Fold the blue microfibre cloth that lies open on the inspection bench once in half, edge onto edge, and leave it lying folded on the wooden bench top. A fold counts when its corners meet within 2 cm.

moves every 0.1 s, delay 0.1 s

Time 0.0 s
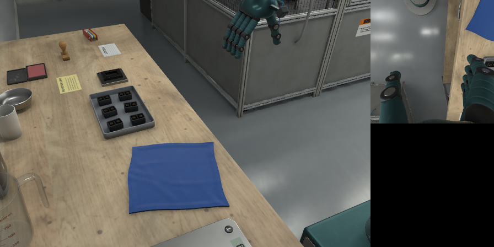C537 R553592470500600500409500460126t500424645i535574647m512574647r488574647l465574647

hold
R497501498t500503500i500496500m500496500r500496500l500496500
R493503494500501500500t500507500i500493500m500493500r500493500l500493500
R487506489t500510500i500490500m500490500r500490500l500490500
R482508485500502500500t500510499i500490499m500490499r500490499l500490499
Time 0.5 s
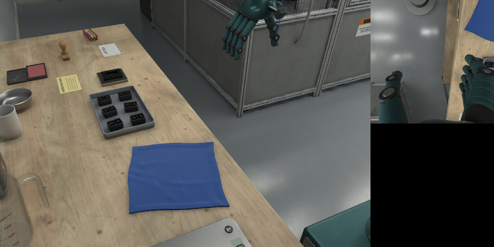C537 R551593469500600500408500460121t500429645i535568647m512568647r488568647l465568647

R476511480500503500500t500509499i500490499m500490499r500490499l500490499
R471514475500504500500t500508500i500490500m500490500r500490500l500490500
R467517472500504500500t500507499i500489500m500489500r500489500l500489500
R465517471500504500500t500507499i500489500m500489500r500489500l500489500
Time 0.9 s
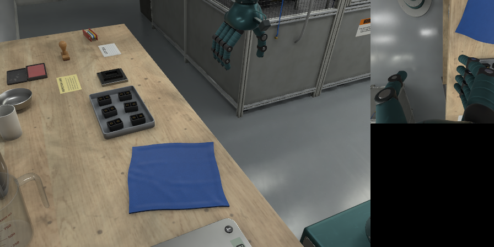C537 R541598460500600500407500464099t500438645i535556646m512556646r488556646l465556646

R465517470500504500500t500507499i500488500m500488500r500488500l500488500
R464518469500504500500t500508500i500488500m500488500r500488500l500488500
R465519470500504500500t500509500i500488500m500488500r500488500l500488500
R464519470500504500500t500510500i500488500m500488500r500488500l500488500
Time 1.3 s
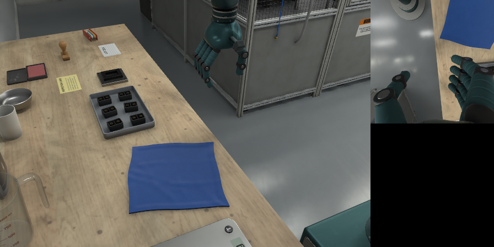C537 R528604450501600500405501469081t500444644i535544647m512544647r488544647l465544647

R465518470500504500500t500511500i500488500m500488500r500488500l500488500
R463519469500504501500t500512500i500494500m500494500r500494500l500494500
R464519470499504501500t500511500i500495500m500495500r500495500l500495500
R465520470499504500500t500511500i500496500m500496500r500496500l500496500
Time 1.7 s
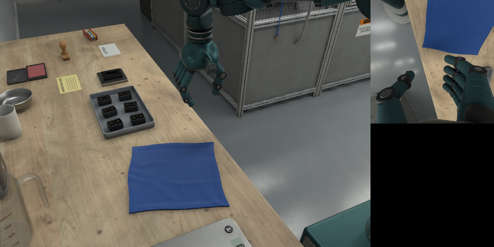C537 R511613436501600501403501475057t500455645i535531647m512531647r488531647l465531647

R464521470500504500500t500511500
R464521470500504500500i500499500m500499500r500499500l500499500
R464521470500504501500t500506499i500497500m500497500r500497500l500497500
R464521470500504500500t500501500i500499500m500499500r500499500l500499500
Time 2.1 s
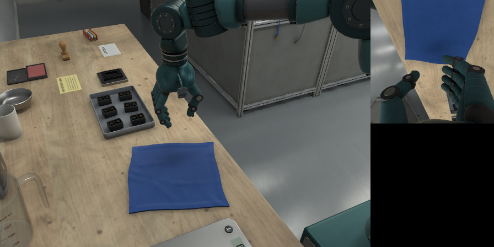C537 R497621424502600500402502481044t500465645i535527647m512527647r488527647l465527647

R465520470500504500500t500503500
R466521471500504500500t500504500i500499500m500499500r500499500l500499500
R469519474500504501500t500511497i500496499m500496499r500496499l500496499
R472518477500503501500t500501500i500501500m500501500r500501500l500501500
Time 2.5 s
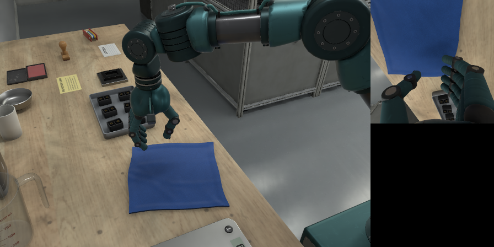C537 R483630412502600501401502487040t500468644i535526647m512526647r488526647l465526647

R477515480500502501500t500502500i500501500m500501500r500501500l500501500
R481512483500502500500t500499501
R485509487
R489508491500502500500i500501500m500501500r500501500l500501500
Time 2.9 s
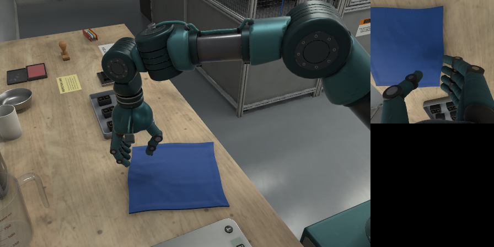C537 R474635404502600501401502490037t500471644i535526646m512526646r488526646l465526646

R494504495
R497502498
hold
hold
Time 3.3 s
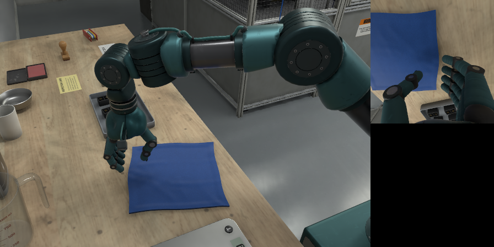C537 R471637402502600501400502491038t500471644i535527646m512527646r488527646l465527646

R500501500
R498510499
R496520498
R495526498
R496525498
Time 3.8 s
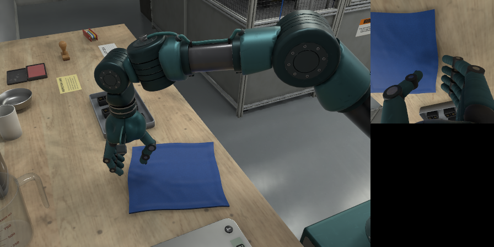C537 R471639402502600501400502492038t500471644i535527646m512527646r488527646l465527646

R497521498
R499515499
R499510500
R500506500
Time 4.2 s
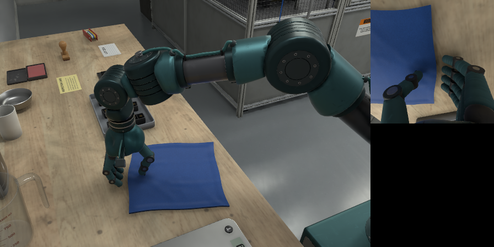C537 R469649401502600501400502491038t500471644i535527646m512527646r488527646l465527646

R500503500
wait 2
R500501500t500503500i500497500m500497500r500497500l500497500
Rt500505500i500496500m500496500r500496500l500496500
Ri500496500m500496500r500496500l500496500
Rt500505500i500496500m500496500r500496500l500496500
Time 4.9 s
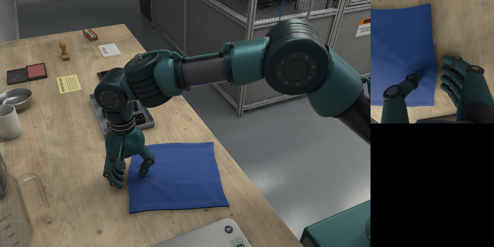C537 R469650401502600501400502491035t500472644i535525646m512525646r488525646l465525646

Rt500505500i500496500m500496500r500496500l500496500
Rt500505500i500496500m500496500r500496500l500496500
Rt500505500i500496500m500496500r500496500l500496500
R500501500t500505500i500496500m500496500r500496500l500496500
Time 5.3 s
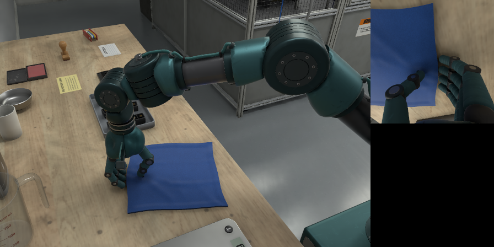C537 R469650401502600501400502491027t500475644i535520646m512520646r488520646l465520646

Rt500505500i500496500m500496500r500496500l500496500
Rt500505500i500496500m500496500r500496500l500496500
Rt500505500i500496500m500496500r500496500l500496500
Rt500505500i500496500m500496500r500496500l500496500
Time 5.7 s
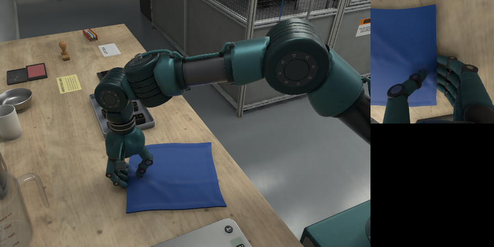C537 R469650401502600501400502491019t500479644i535516646m512516646r488516646l465516646

Rt500505500i500496500m500496500r500496500l500496500
R499501500t500505500i500496500m500495500r500496500l500496500
Rt500505500i500495500r500495500l500495500
R500501500t500505500i500495500m500495500r500495500l500495500
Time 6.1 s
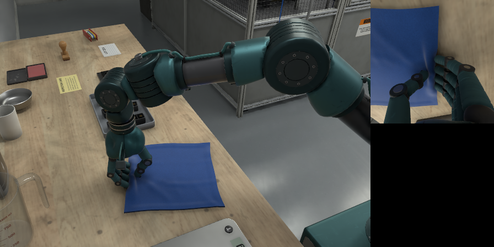C537 R469650401502600501400502491011t500483644i535512646m512512646r488512646l465512646

Rt500505500i500495500m500495500r500495500l500495500
Rt500501500i500495500m500495500r500495500l500495500
Ri500495500m500493499r500494499l500495500
Ri500495500m500492499r500494499l500495500
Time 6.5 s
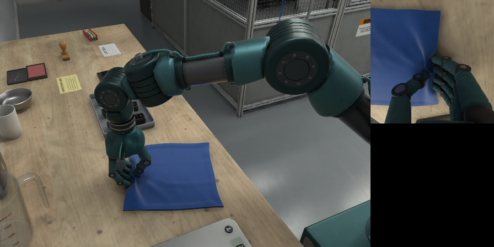C537 R469650401502600501400502491006t500485645i535506647m512509648r488508647l465506647

Ri500495500r500494499l500495500
Rt500504498i500500499m500496498r500499499l500500499
Rt500508497i500499499m500495497r500498499l500499499
Rt500511496i500499498m500493496r500497498l500498498
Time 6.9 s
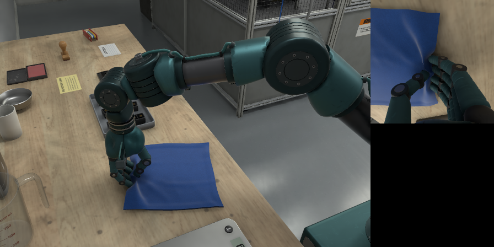C537 R469650401502600501400502491004t500484645i535502646m512508649r488504647l465502646

Rt500511496i500498499l500498499
hold
R500499500
R501494500
R504487500
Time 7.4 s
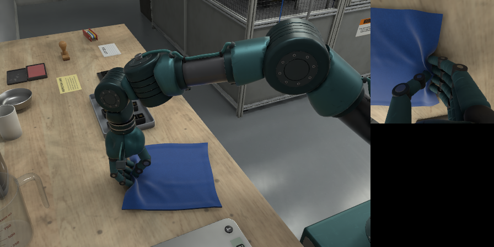C537 R469650401502600501400502491000t500488644i535500645m512507647r488505647l465500645

R509481501r500495498
R515477502
R520476502499500501500
R526479502
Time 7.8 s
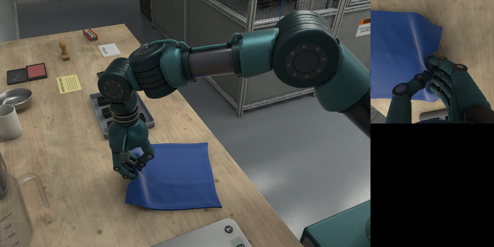C537 R472645402502600501400502491000t500488643i535500645m512506647r488505647l465500645

R532484503500500502500
R536492503
R538501504500500502500
R538509504
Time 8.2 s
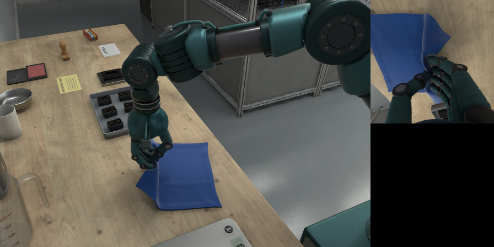C537 R485637403499600500400499491000t500488643i535500645m512506647r488505647l465500645

R537515504499500501500
R533518502
R528516502500500501500
R525512502
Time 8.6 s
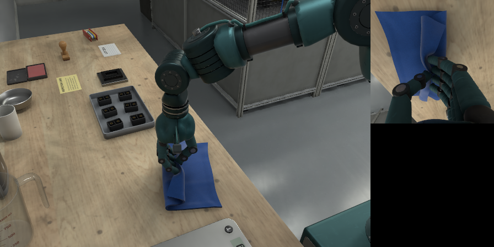C537 R499642404497600499400497491000t500488643i535500645m512506647r488506647l465500645

R524508503
R523505502
R521502502
R516500501
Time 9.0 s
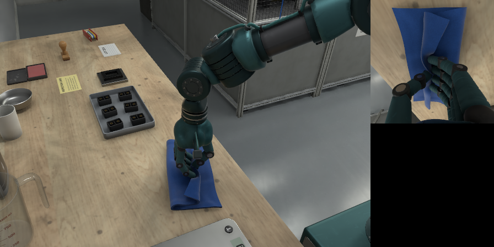C537 R509646405496600500400496491000t500489643i535500645m512506647r488506647l465500645

R509499501
hold
hold
hold
